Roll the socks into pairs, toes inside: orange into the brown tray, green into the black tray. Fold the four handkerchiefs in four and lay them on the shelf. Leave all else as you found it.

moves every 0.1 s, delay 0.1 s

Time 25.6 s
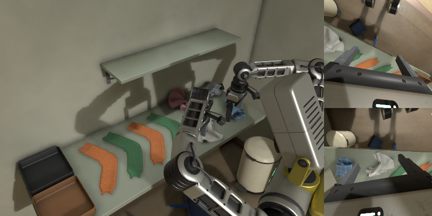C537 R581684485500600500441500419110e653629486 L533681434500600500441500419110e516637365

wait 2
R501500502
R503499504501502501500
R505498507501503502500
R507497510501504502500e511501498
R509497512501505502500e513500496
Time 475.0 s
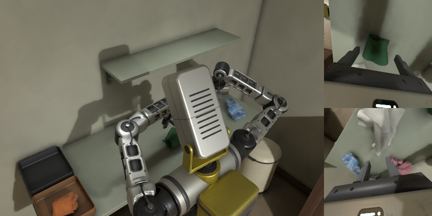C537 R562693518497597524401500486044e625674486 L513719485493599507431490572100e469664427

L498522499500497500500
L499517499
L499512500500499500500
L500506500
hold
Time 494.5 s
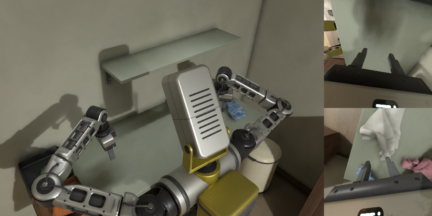C537 R569700512500599513402498522044e630676482 L454701442508599511444495583058e420663372

R504505496498506500500 L543501517500503498497e510494531
R504505496498506500500 L543501518500502497500
R504504496498506501500 L542502519499502497497
R504504497498506501500 L542502520499502497500
R503505497498506500500 L542502521500502498500
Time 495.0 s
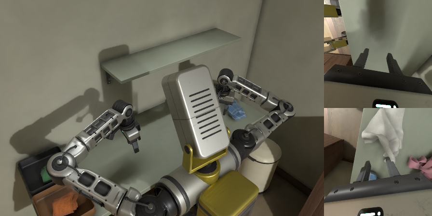C537 R571703510501600510406498533044e632677480 L478702453512599509448499585052e428661392

R503505496498507500500 L540502522500502498500e521496532
R504505496498507501500 L539502523501503497497e523496530
R504504496498506501500 L539503523501503497500
R503504496498506501500 L539504523502503497500
R503504496498506501500 L539504524502503496500
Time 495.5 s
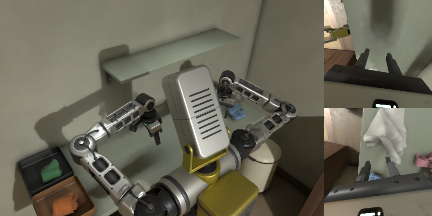C537 R573705508501600506410498544044e634677478 L497704465517598509452500587049e441660409

R504505496498506500500 L539504524502503496500
R504505497498506500500 L538504525502504496500
R504505497498506501500 L538504525503504496497e530503521
R504505497498506501500 L538505526503503496500e532501519
R504504496498506500500 L537505525502503497500
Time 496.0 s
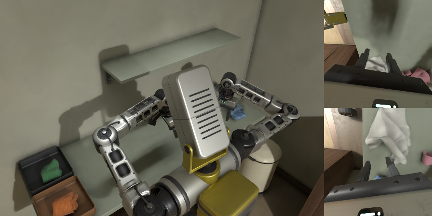C537 R575708506500600502416499554044e636678475 L519706479525596511458500591046e457663422

R502503497498505500500 L529505521502502498500
R501502498499504500500 L520503515502501498500
R501501499 L510501508501501498500
hold
L500500500
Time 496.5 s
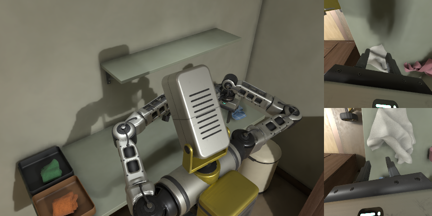C537 R576709505500600500420500560044e636678474 L531708487529595512461500592046e467665427

hold
L500501501500500500492
L504504503501499498500
L508508506502498495477
L512514509504497492500
L515518511505496490486
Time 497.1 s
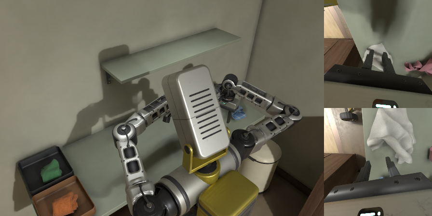C537 R576709505500600500420500560044e636678474 L533710489533593515459500591023e467669428

L514520511505496489500
L512521510505496490500
L510523508504497493500
L508523505502498495500e500515500
Re500503500 L505519503
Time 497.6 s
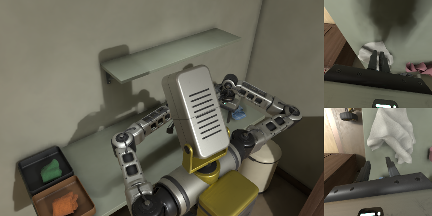C537 R576709505500600500420500560044e636678474 L540722495547585525453500588008e465680428

L503514502501500500503
L502508501501500500503
L500502500500500500496
hold
hold
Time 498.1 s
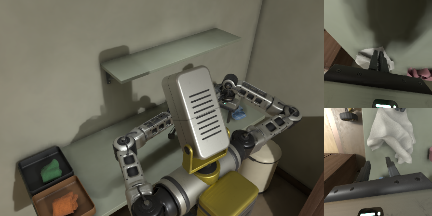C537 R576709505500600500420500560044e636679474 L541727495548584526453500588004e466682428

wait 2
L500501500
hold
L501502500
L501502500
L493503498
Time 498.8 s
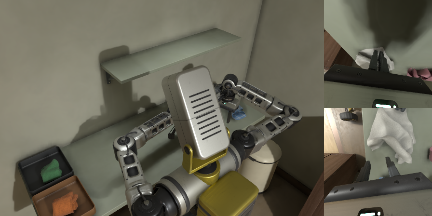C537 R576709505500600500420500560044e636679474 L541728495548584526453500588004e466683428

L479503493499502501500
L469503491498503502500
L466503490498503502500
L466503490499503503500
L466503490499503503500
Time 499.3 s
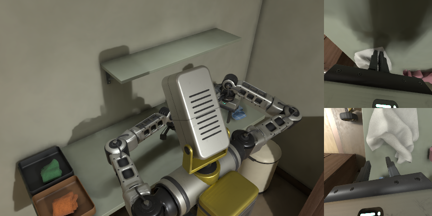C537 R576709505500600500420500560044e636679474 L529728491547585523456500590004e455683422

L466503490498503503500
L466503489498503503500
L465503490498503503500
L463503490498503503500
L462503490498503503500
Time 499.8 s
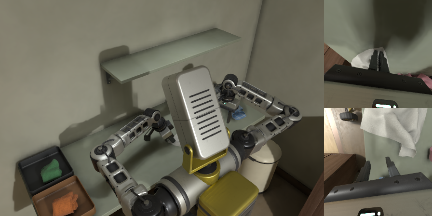C537 R576709505500600500420500560044e636679474 L508728485544588519462500592004e444684415

L462503489499503503500
L462503490499503503500
L461503490498503502500
L461503490498503502500
L461503490499503503500
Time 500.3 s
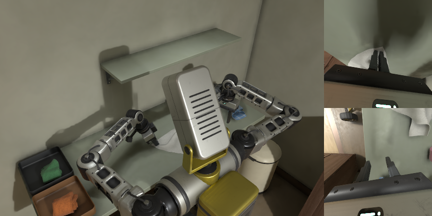C537 R576709505500600500420500560044e636679474 L488728479542589515467500594004e435685406

L462503490499503503500
L462503489498503503500
L470502491498503502500
L485502496
L496502499500500501500
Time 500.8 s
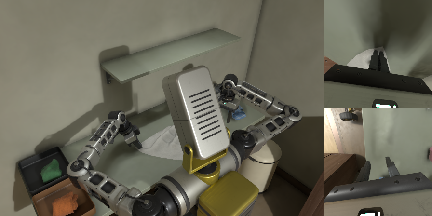C537 R576709505500600500420500560044e636679474 L473728475540591511472500596004e430685400

hold
hold
hold
hold
L493502500
L482502500
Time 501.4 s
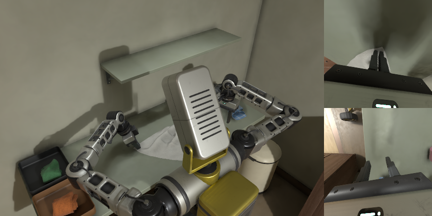C537 R576709505500600500420500560044e636679474 L471728475539591512472500596004e430685399

L473502499
L469502499
L467502499
L466502499
L467502499
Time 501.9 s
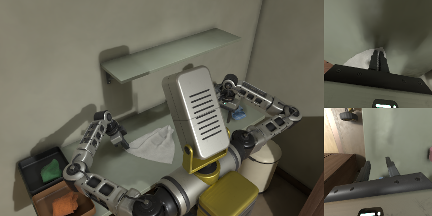C537 R576709505500600500420500560044e636679474 L456728474540591512472500596004e428685396

L470502499
L475503499
L481502500
L488502500
hold
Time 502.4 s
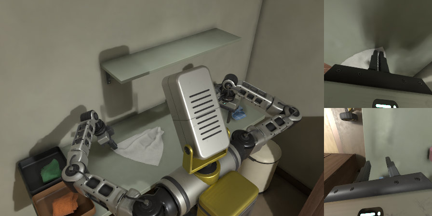C537 R576709505500600500420500560044e636679474 L444728474540591512472500596004e428684396

L498502499
hold
hold
L499502500
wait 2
R491499494500502501500 L499501500
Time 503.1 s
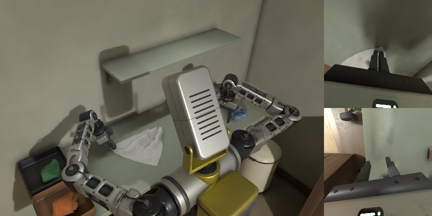C537 R576709505500600500420500560044e636679474 L444728474539591512472500596004e428684396

R481497488500505501500 L499498500500500500504
R472495482500507500500 L500495500
R465494477499509500497 L500492500500500500504
R464494475500510500500 L500492500
R465495476500510500500e476490523 L500493500
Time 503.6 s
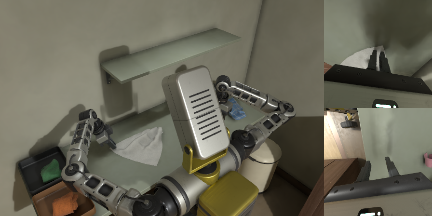C537 R560707494500600500429500571041e628676484 L444725474539591512472500596009e428683396

R469497479499509501500e476488520 L500493500500501500500
R472498482499509501500 L500494500500502501503
R475499485500508500500 L500496500501507503500
R477500486500507500497 L499497499501512504500
R478500486500506501500 L499498499501513504500
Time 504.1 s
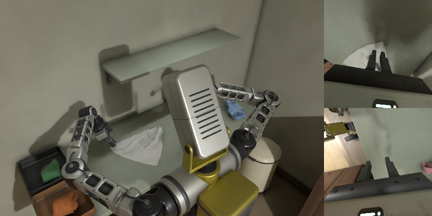C537 R545706484500600500441500581037e614671495 L443722474537592509482498598012e429681398

R479500486500506501500 L499498499502514505503
R479500486500506500500 L499497499502514505500
R479500487499506500500 L499497499502514505500
R479500487499505500500e476491509 L499498499502514505500
R480501487500505500497e476489507 L500498500502514505504
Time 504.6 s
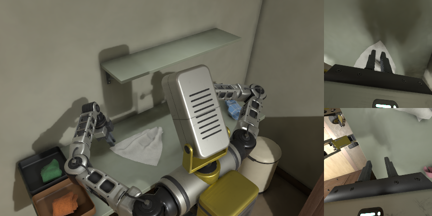C537 R535706477500600500450500587038e600667501 L443721473530595503506494600015e431679400

R480500488500506500497 L500498500502514505500
R481500489500506501500 L499498499501514505500
R482500489500506501500 L499498499501514504500e503493504
R484500490500506500500 L499498500502514504503
R484500490500505500500 L499498500502513505500
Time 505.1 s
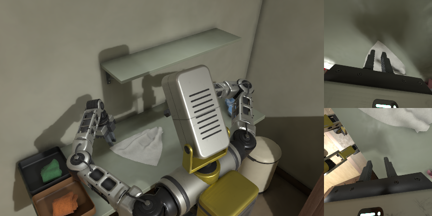C537 R523706470500600500461500592035e586663503 L442720473521598499536493593022e432676402

R484501491500505500500 L499498500502513505500
R486501492500506500500 L500498500502514505500
R487501492500506500497 L499499500502514505504
R488500493500506501500 L499499500502514504500
R490501494500506501500 L499499500501514504500
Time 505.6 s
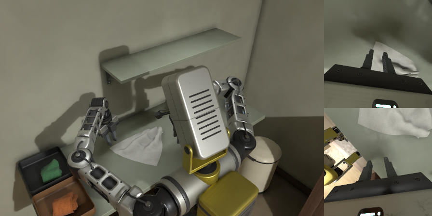C537 R516706465500600500472500596032e576661503 L442719473512599498560494580026e432675403

R491501496500506500500 L500499500501514505500
R492501497500505500500 L500499500502514505503
R494501497500505500500 L499499500502513505500
R496501498500506500500 L499500500502513505500
R497501500500505500500 L499500500502511503500e498495498
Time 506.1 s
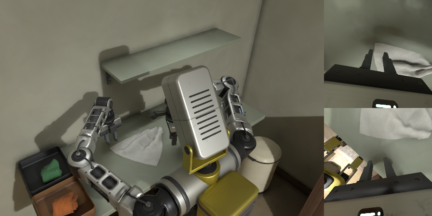C537 R512707463500600500481500598032e572660503 L442719473502600499578499563029e432674403

R498501500500503500500 L499500500501508502500
hold
hold
L501500500500500500500
hold
R499500499500501500500
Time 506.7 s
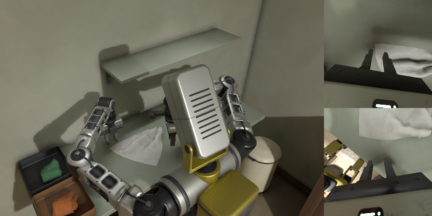C537 R511707463500600500485500599032e571659503 L442719473500600500584500555029e432672402

R493502495500503500500 L499500501500499500500
R485504490499505500500 L499500501500497500500
R477508485499508500500 L499502501500495500500
R473512482500510500500 L498503501500493501500
R474515482500511500500 L498505501500493501500
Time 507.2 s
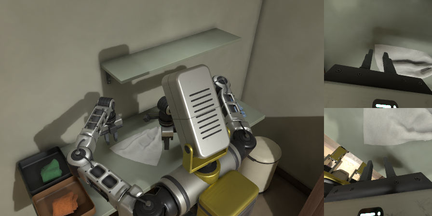C537 R501711456500600500499500600032e559659501 L441720474499600500579501562029e432673402

R477517484499512500500 L499506501499493500503
R482520488499512501500e480502494 L499507500499493500500
R487521491499511501500e486504496 L499508500500493500500
R492522494499509501500 L500510500500494500500
R496523497500507500500 L500513500500495501500
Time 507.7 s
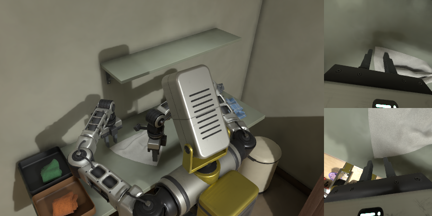C537 R493721450499600498518502598032e548662498 L441724474499600499571501570032e433675403

R499520499500504500500 L500514500
R500516500 L500512500500499500500
R500509500 L500507500
R500503500
R500500500
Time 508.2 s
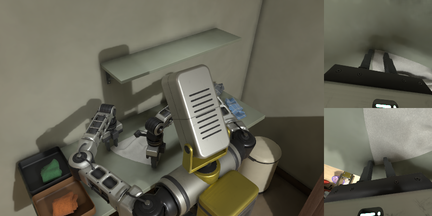C537 R493729450499600498522502598032e547665499 L441729474498600499569502572032e432677403

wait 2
R500500500 L500501500
R500501500
hold
R500501500
R500502500 L500501500
R500502500500500500496 L500501500500500500496
R500501500
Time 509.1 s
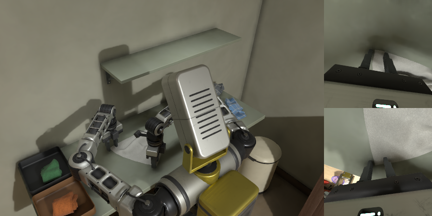C537 R493729450499600498522502598031e547665499 L441729474498600499569502572032e432678403

R500501501500500500494 L500502501500500500496
hold
R501501501500500500496 L501501501500500500496
R501502502
R500501502499500500496 L501501501500500500496
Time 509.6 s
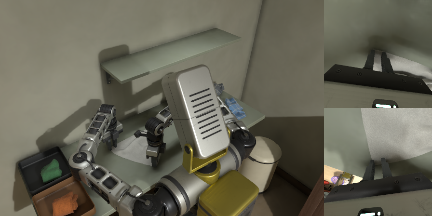C537 R493729450499600499522501598020e547665499 L441729474499600499569502572020e433678403

L501501502
R500502501500500500496 L501502501499500500497
R501502502 L501502501
R501502502500500500497 L501502501500500500497
L502502501
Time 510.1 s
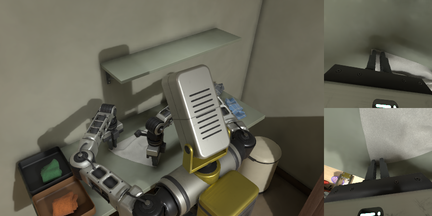C537 R493729451499600498522502598007e548666499 L441729475499600499569502572009e433678404

R500502502500500500497 L502501501500500500497
L502502502
R501502502
L501501501
R501501502
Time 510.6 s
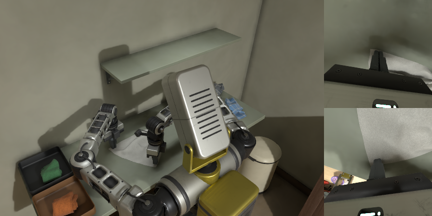C537 R493729452499600498522502598000e548666499 L442729475499600499569502572001e434678404

L501502501
R500502501
L500501501
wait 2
R500500501 L500499500
R500498499500501499518 L500497499500500500517
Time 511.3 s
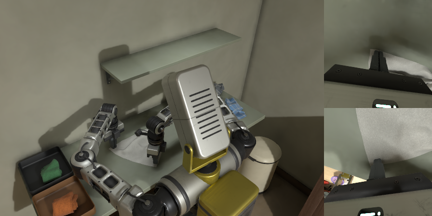C537 R493729452499600498522502598000e549666500 L442729475499600499569502572001e434678405

R498497493502501499500 L495496495502500498500
R495498487504500498520 L492497492503501497523
R496500490 L494500494
R499501497 L499501498501500499500
R500502501 L500502500
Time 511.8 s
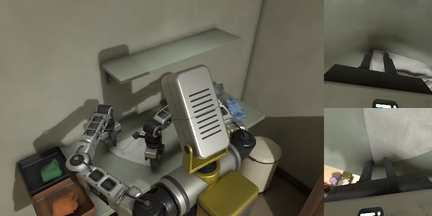C537 R492728448501600502522498597032e543664497 L440728473501600502570498572032e431678400

R500503500 L500503500
R500503500 L500503500
R500502500501500500500
L500501500
hold
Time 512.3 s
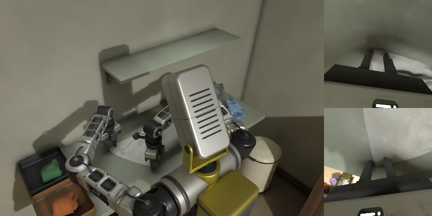C537 R492729448501600503523497597032e543664497 L440729473502600502569497572032e430679400

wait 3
L500501500
L500502500
L500503500
hold
hold
R500502500499500500496 L500503500499500500496
hold
R501501501500500500496 L500503500500500500496
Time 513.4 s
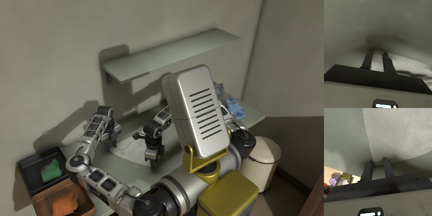C537 R492729448501600502523497597028e543664497 L440729473502600502569497572028e431679401

L500503500
R501502501500500500496 L501503501499500500495
R501501502
R501501502499500499495 L501503501500500500497
R500502502
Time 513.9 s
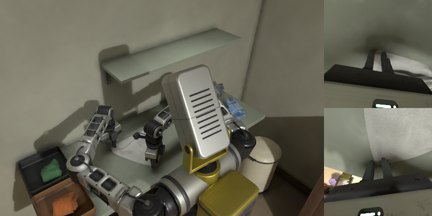C537 R493729449501600502523498597017e544664497 L441729474502600502569497572016e431679401

R500502502500500500495 L500503500500500500496
R501501502 L501503501
R501501502500500500495 L501503501499500500497
R500501502 L501503501
R500501502500500500495 L501503501500500500497
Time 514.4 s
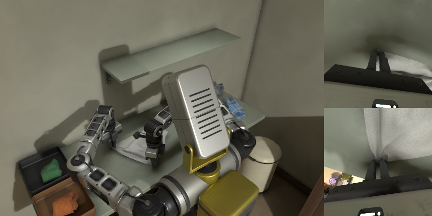C537 R493729450501600502523498597010e544665498 L441729474502600502569497572005e431679401

L501503501
R501502502500500499495 L501503501
R501502502500500499495 L501503501
L501503501
R500501501
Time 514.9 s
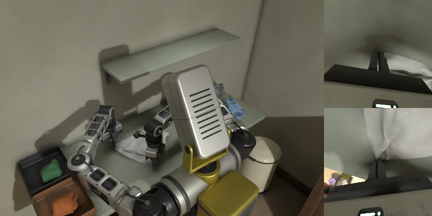C537 R493729451501600502523497597002e545665498 L441729474502600502569497572005e432679402

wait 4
L501502501
R500501501500499500500 L500501501499499500500
R501497503502498500500 L499498499501496499500
R502492505504498500500 L498493498503493498495
R502489506505498499500 L498489498504491497500
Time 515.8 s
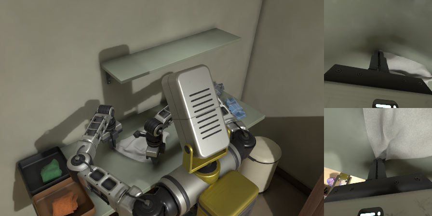C537 R493727452501600506520494598002e545663498 L441727474504600505564494577002e431679400

R503487508506497499500 L498486498504491496500
R503486508506496499500 L498486497505490496500
R503485509507496498500 L497485497506489496500
R502484510507495498500 L497484497506489496500
R502483510507494499500 L497483496506489496500
